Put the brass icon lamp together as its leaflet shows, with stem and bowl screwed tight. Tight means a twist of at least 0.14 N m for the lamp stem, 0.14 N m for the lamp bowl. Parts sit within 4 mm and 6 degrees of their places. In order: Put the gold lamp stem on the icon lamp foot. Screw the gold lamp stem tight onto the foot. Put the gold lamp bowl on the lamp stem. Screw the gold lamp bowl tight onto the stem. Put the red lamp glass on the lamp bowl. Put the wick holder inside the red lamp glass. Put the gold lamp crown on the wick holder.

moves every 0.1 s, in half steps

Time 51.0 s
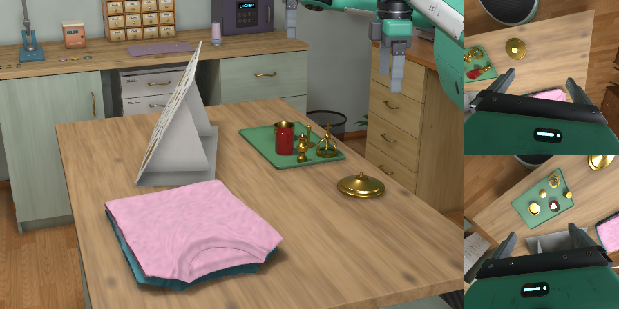C522 R537582660500600500495500400110e567567739 L576586552500600500495500400110e627572487

R502498502 L502498502
R500498502500504500500
R498498502500508500500e502488500
R493498503498514502500e505476505
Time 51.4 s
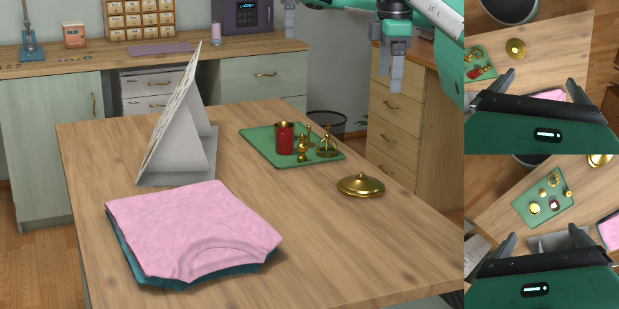C522 R536582660500600500492500400110e567566739 L576586552500600500495500400110e627572487

R489496504498520502500e510468512
R481496504496526501500e510464510
R475496503496532501500e509466506
R473498502496536501500e509466504
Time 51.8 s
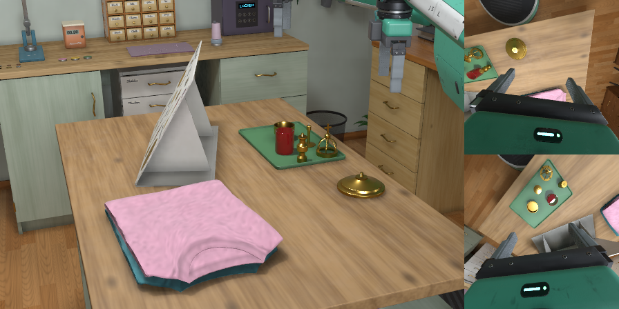C522 R531582661499600498470498404110e569558742 L576586553500600500495500400110e627572487

R473496500496536501500e510460500
R473494502496536501500e511458498
R475494503496536501500e507472497
R474494505495536503500e503488497
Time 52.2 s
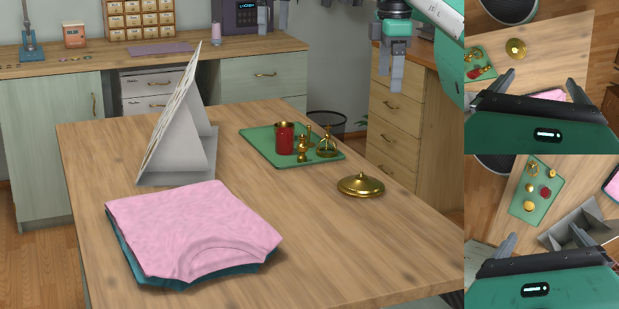C522 R525581661498600495446495416110e571551742 L576586552500600500495500400110e627572487

R472494504495536503500
R472494504496536501500
R474494505496536501500
R477494503496536501500
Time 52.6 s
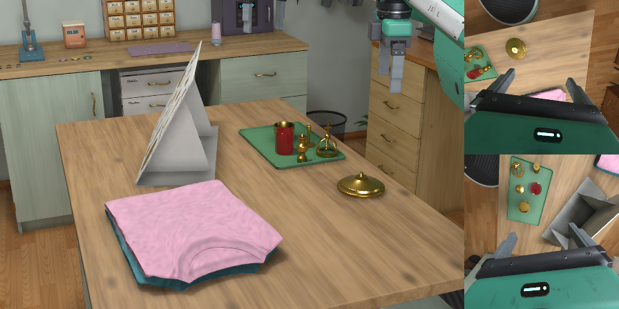C522 R520581661496600493428492431110e571550741 L576586552500600500495500400110e627572487

R477494503496534501500
R475494501498534502500
R471494502498536502500
R473494502495536503500
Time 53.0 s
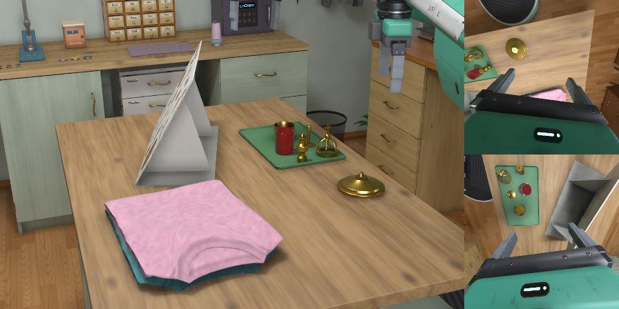C522 R513579661493599492411490455110e570549738 L576586552500600500495500400110e627572487

R475494503495536503500
R474494505496536501500
R475496503496536501500
R472496504496536501500
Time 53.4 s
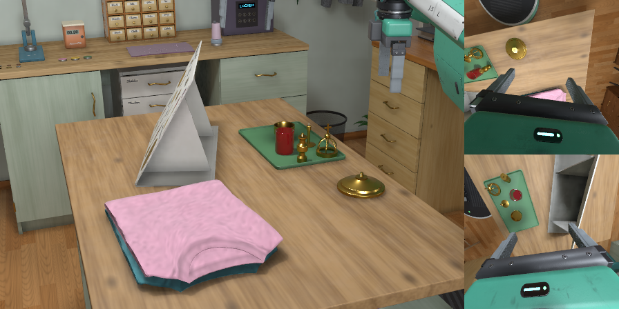C522 R507579661490599491402489481110e570548736 L576586552500600500495500400110e627572487

R472496506498536502500
R472496506498534502500
R472494504495534503500
R472494504495536503500
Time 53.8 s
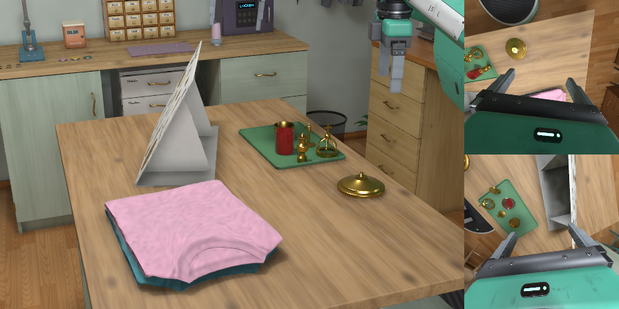C522 R500578662487599492401488508110e569547733 L576586552500600500495500400110e627572487

R474496505496536501500
R474496505496536501500
R472494504498536502500
R472494506498536502500
